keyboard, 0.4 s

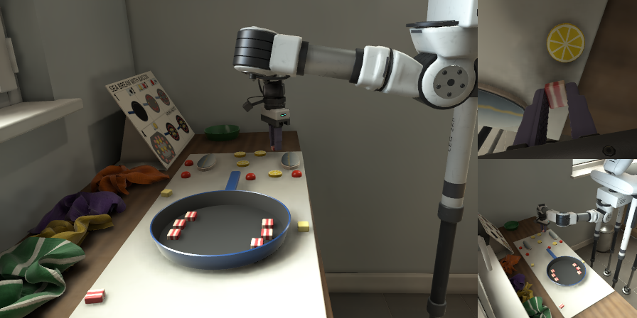R 96 350 1172, 0 100 0, -36 0 93, 21. Base. Camera 391, -2 31 95, 100 6 0

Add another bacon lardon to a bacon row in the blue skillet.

> a14 r32 s83 q12 x2
